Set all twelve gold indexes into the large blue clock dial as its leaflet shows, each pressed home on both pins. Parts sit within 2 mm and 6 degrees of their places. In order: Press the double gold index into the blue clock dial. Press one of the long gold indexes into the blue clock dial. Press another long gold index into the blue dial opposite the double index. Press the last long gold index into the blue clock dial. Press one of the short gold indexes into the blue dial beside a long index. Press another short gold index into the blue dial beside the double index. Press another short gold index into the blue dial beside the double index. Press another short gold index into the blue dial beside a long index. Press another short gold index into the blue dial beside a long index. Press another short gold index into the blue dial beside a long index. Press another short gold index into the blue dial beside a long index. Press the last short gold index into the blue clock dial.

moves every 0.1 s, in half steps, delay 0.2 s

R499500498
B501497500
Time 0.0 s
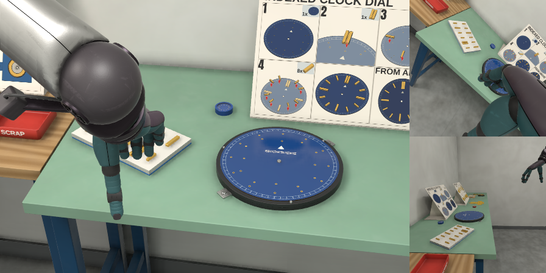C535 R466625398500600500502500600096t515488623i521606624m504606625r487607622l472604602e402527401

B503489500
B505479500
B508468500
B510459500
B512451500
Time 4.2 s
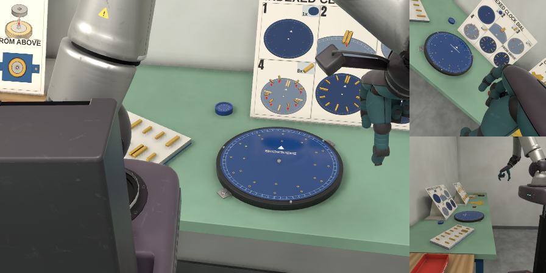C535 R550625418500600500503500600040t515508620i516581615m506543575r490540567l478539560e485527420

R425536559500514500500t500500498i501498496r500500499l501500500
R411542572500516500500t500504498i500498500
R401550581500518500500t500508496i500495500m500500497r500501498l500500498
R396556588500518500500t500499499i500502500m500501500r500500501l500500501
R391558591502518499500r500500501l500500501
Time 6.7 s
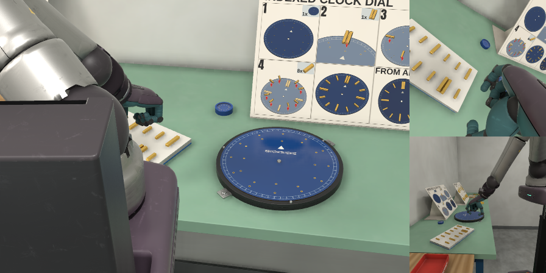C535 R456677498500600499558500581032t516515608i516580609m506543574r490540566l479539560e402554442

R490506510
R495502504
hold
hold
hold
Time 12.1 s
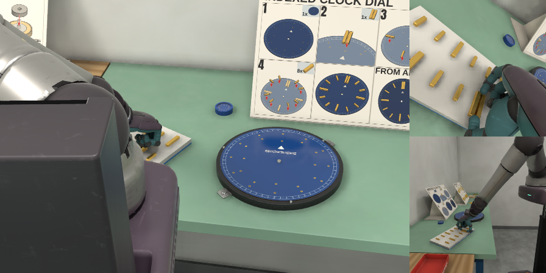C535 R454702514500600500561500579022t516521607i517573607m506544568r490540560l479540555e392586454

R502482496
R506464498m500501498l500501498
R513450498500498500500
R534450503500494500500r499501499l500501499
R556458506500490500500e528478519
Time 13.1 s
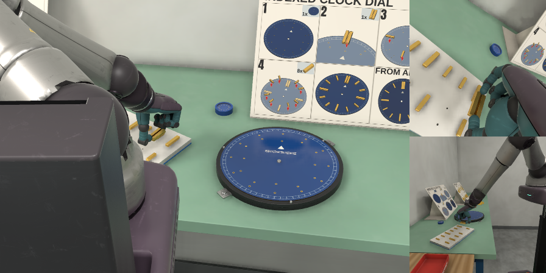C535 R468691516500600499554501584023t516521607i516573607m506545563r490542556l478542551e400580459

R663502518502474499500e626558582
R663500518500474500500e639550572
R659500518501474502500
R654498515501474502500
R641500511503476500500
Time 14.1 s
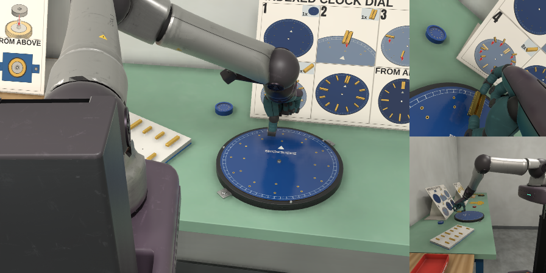C535 R531692523500600499520501598023t516521607i516573607m506546562r490543556l478542551e452600484

R504522499
R502520499
R500514497
hold
R500502500
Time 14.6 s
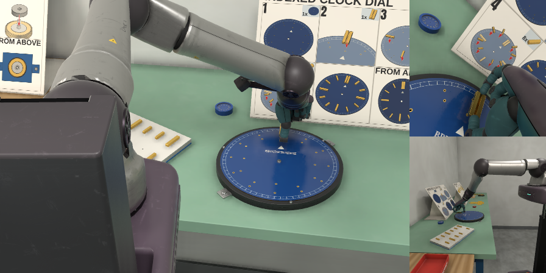C535 R535697524500600499518501598023t516521607i516573607m506546562r490543556l478542551e457604484

hold
hold
R500498497
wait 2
R499498498
hold
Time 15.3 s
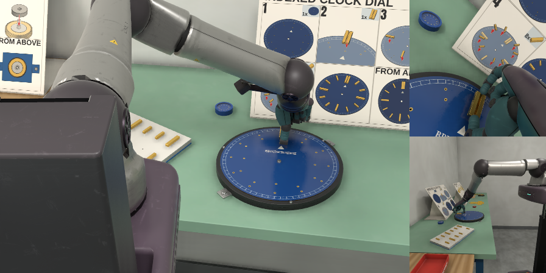C535 R535698524500600499518501598023t516521607i516573607m506546562r490543556l478542551e458605484

hold
R496498498
R492498496
R492500496
hold
R499502498
R499504498
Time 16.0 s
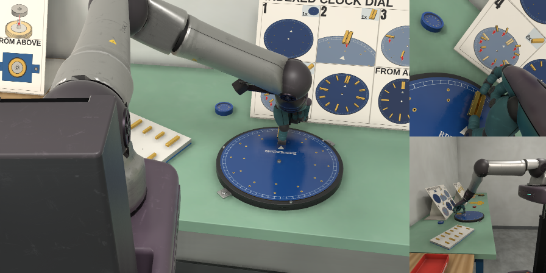C535 R534698524500600500518500598023t516521607i516573607m506546562r490543556l478542551e457604484

R499504498
R500504497
R500504497
R500506497
R499508498
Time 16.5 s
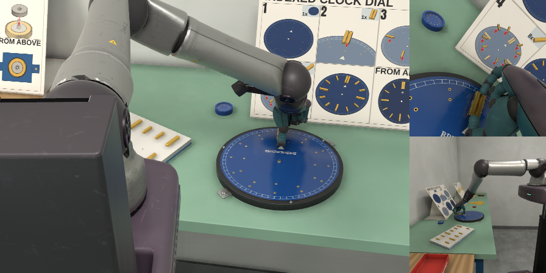C535 R534699524500600499518501598023t516521607i516573607m506546562r490543556l478542551e457605484

R499510498
R499498498
hold
hold
hold
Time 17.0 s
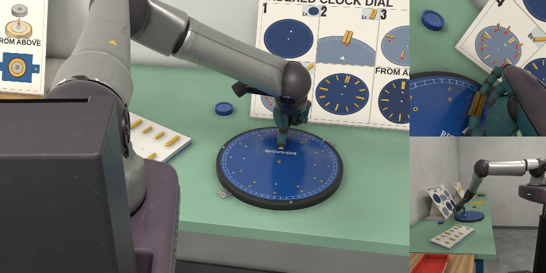C535 R534699524500600500518500598023t516521607i517573607m506546562r490543556l478542551e457605484

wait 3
R502498499
hold
R503500498
R502500499
R502502499
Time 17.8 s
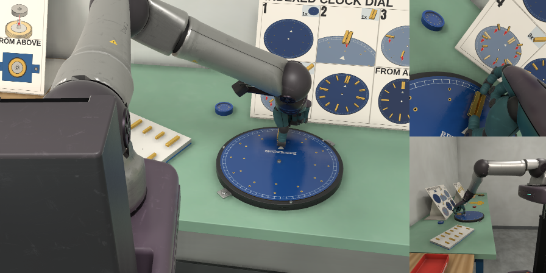C535 R534699524500600500518501598023t516521607i517573607m506546562r490543556l478542551e457605484

R499502498
R499504498
R499504498
R499506498
R500506497
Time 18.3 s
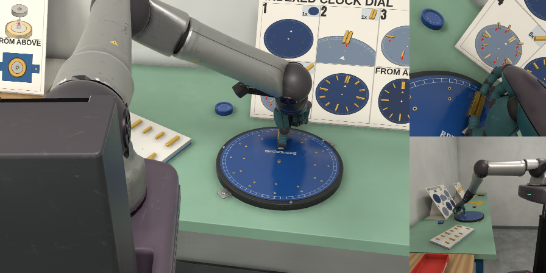C535 R534700524500600499518501598023t516521607i517573607m506546562r490543556l478542551e458605484

hold
R499498498
hold
hold
hold
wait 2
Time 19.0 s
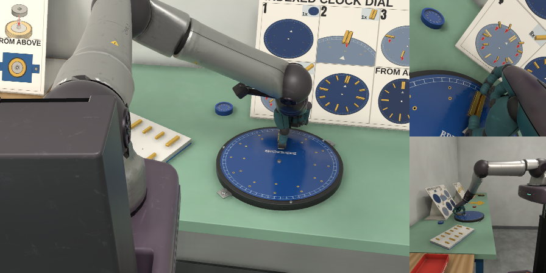C535 R535701524500600500518501598023t516521607i517573607m506546562r490543556l478542551e458605484

Rt501514495i502488496
R499496498t501506498i501495499
R498492497t500499500i500501500
R499486498t499497500i500503500
R499480498t499495501i499505500
R500476497t500496500i500503500m500499504r500499502l500499501
R496470498500502500500i500501500m500498507r500498506l501498505
R486466498500504500500m500498507r500499505l500499504
R456466497500510500500m500499507r500499503l501498504
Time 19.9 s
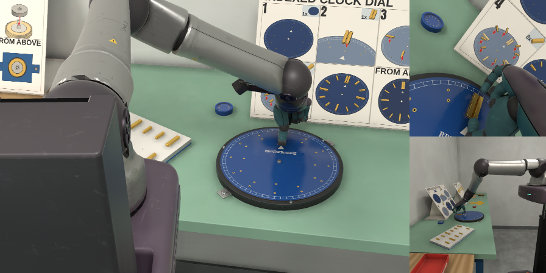C535 R534697524500600500518500598029t516517607i516577608m506545565r490542557l478541552e457602484

R424472498500516500500m500500505r500498504l501498503e413464492
R387478498500524500500l501499503e378460482
R363484498500530500500r500499503e357460470
R346490495500532500500
R342498493500534500500r500501501l500500501
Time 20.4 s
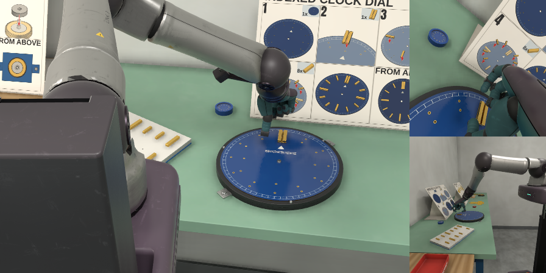C535 R523692524500600500527500596029t516517607i516577608m506543573r490539564l479538558e444596483

R341502492500534500500r500501501
R345506494500534500500
R362512496500530500500r500500501
R384522497500524500500
R423528496499516498500
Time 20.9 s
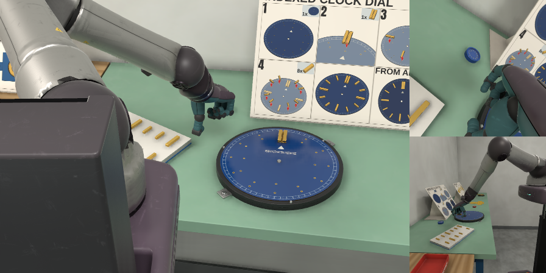C535 R489691523500600500550500586029t516517607i516577608m506543574r490540566l479539559e414586471

R455530496498510501500
R482526496
R495520496
R500512497500500500500
hold
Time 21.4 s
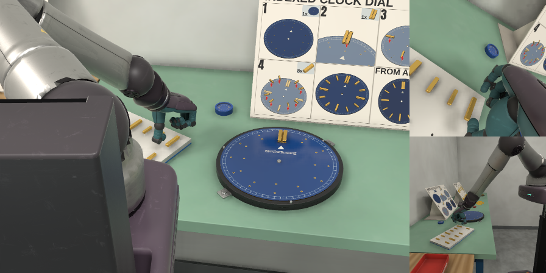C535 R473696523500600500561500579029t516517607i516577608m506543574r490540566l479539559e405584465

hold
R502498499
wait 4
R503500498
hold
hold
hold
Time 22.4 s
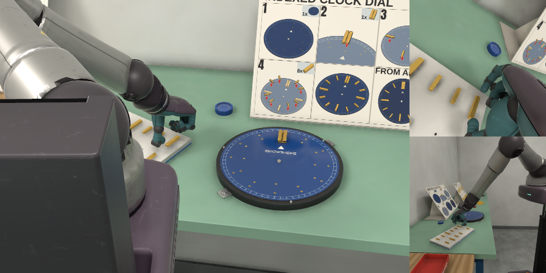C535 R472698523500600500561500579029t516517607i516577608m506543574r490540566l479539559e404586465

R503506498
R503512498
R503518498
R503518498
R503514498
R502510499t500506499i500495500
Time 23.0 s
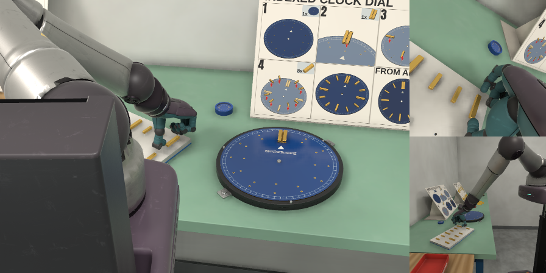C535 R473700523500600500561500579029t516517607i516577608m506543574r490540566l479539559e404588465

hold
R500502497i501495500
Rt500499500i500499500
Rt501504499i501494498m500500499r500500499l500501499
Rt501511497i502488496m500500497r500500497l501501498
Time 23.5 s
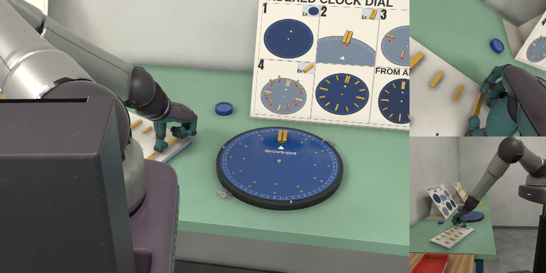C535 R473702523500600500561500579024t516520606i516574607m506543574r490540566l479539559e403591465

Rt501515496i502485495l501500497
Rm500500497r500500497l501500497
Rt501515496i502485495m500500497r500500497
R500498497m500500497r500500497l500500498
R500494497m500500497r500500497l500500498
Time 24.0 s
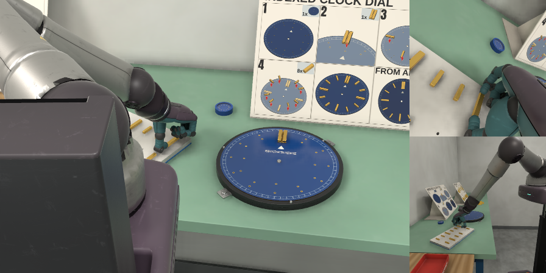C535 R473702523500600500561500579023t516521606i517573607m506543571r490540563l479539556e403591465

R500488497m500500497r500500497l500501498
R503480498
R505464496500502500500m500500497r500501498l500501498
R513452493500508500500
R528450487500524500500
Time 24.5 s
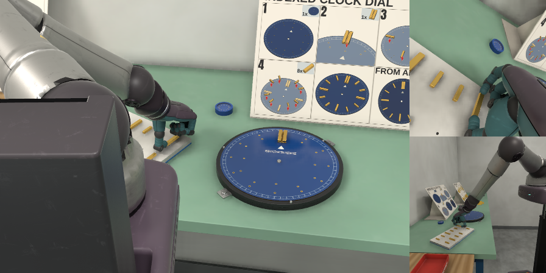C535 R473701522500600500561500579022t516521607i517573607m506544566r490540559l479540553e403589465

R545458477500540500500t501516494m500501499r499501499l500501499
R565470468500556500500
R580482460500568500500
R589492456500576500500t501515495r500502499e623438530
R591498452500580500500
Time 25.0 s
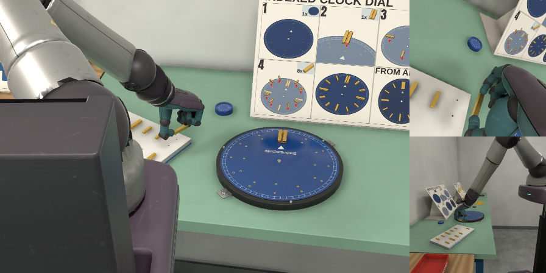C535 R479692519500600500576500565023t516521607i517573607m506544563r490541557l478541551e413573466

R591502449500580500500
R588502451498578501500
R581502459498570501500e607490519
R568506468498560501500e598498516
R548514478500540500500e574508513
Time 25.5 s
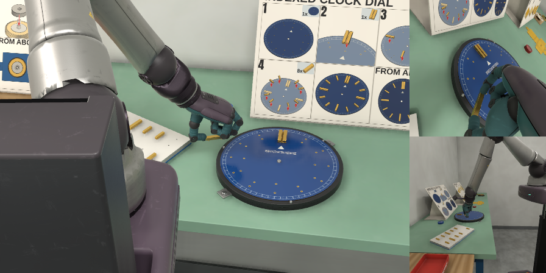C535 R498691510500600500599500513023t516521607i517573608m506545563r490543556l478542551e437564472

R528520487500524500500e551516513
R513526493
R506528498
R502526499
R500518500500500500500
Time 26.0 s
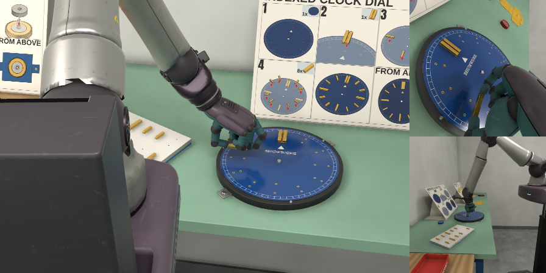C535 R508695505500600500599500483023t516521607i517573608m506545563r490543556l478542551e452566475

R500510500
hold
hold
hold
hold
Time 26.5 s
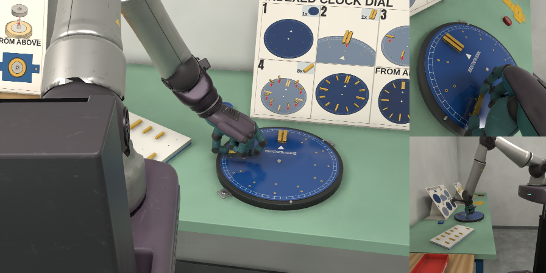C535 R509699505500600500598500483023t516521607i517573608m506545563r490543556l478542551e453569477

R500498500500502500500
R498500501500504500500
R498502501500504500500
hold
R502504499
R502504499
R502504499
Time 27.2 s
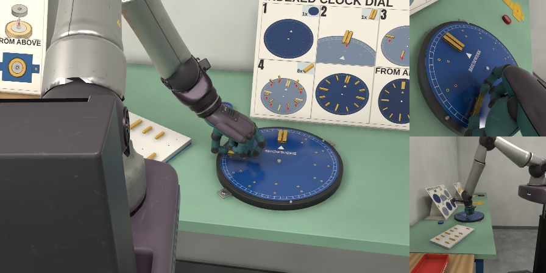C535 R508699506500600500598500481023t516521607i517573608m506545563r490543556l478542551e453569477

R502504499
R502506499
R500506497
R500506497
R500508497
